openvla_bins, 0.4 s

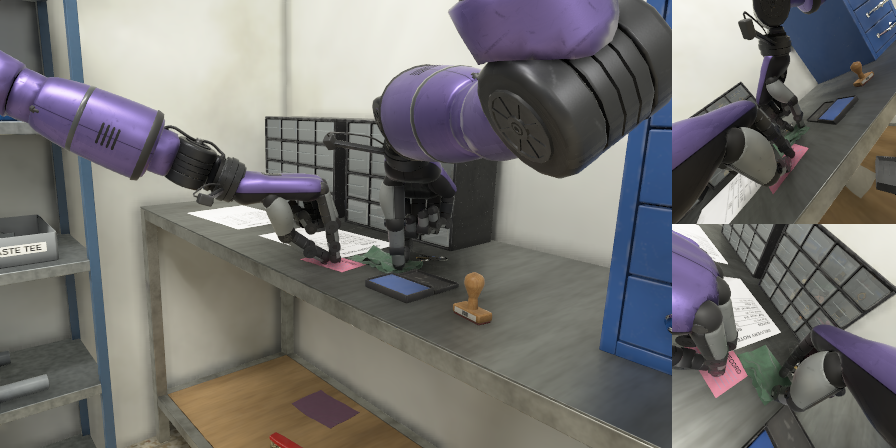R 140 66 1089, -2 97 23, 36 -21 91, 8, tips 27 60 217, 27 111 219, 11 76 128, -17 71 114, -37 68 103. L -18 63 1094, 44 84 31, -86 50 -12, 0, tips 22 -74 212, 37 -91 220, 4 -77 115, -17 -72 102, -38 -72 92. Camera 1207, 1 -98 -22

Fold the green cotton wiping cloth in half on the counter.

128 128 128 128 128 128 14 128 128 128 128 128 128 128 128 128 128 128 128 128 128 128 125 127 127 129 130 127 0 129 118 125 130 137 124 128 127 124 128 127 125 127 127 126
